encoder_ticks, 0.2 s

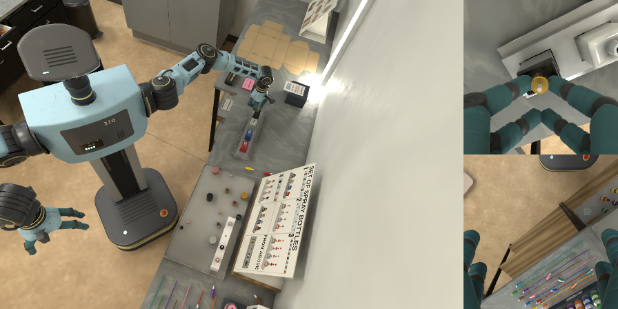R joints -19 131 45 121 132 -85 -38, 357 -201 399, 0 0 -100, 0 100 0, 112, tips 19 -66 131, 19 66 131, -19 66 131, -19 -66 131. L joints 102 127 -118 63 -88 70 -138, 41 738 86, 1 0 -100, 24 -97 0, 11, tips 18 13 131, 19 -15 130, -19 -6 128, -19 7 128. Torso joints 724. Base. Camera 711 15 1198, -37 35 -86, 51 85 13
1827,3536,2558,3429,3550,1084,1617,112,19,-66,131,19,66,131,-19,66,131,-19,-66,131,3208,3489,701,2762,1052,2844,472,11,18,13,131,19,-15,130,-19,-6,128,-19,7,128,724,0,0,2048

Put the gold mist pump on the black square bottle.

1827,3536,2558,3429,3550,1084,1617,112,19,-66,131,19,66,131,-19,66,131,-19,-66,131,3227,3474,691,2725,1054,2851,211,0,18,5,128,19,-1,125,-19,-1,126,-19,3,126,724,0,0,2048
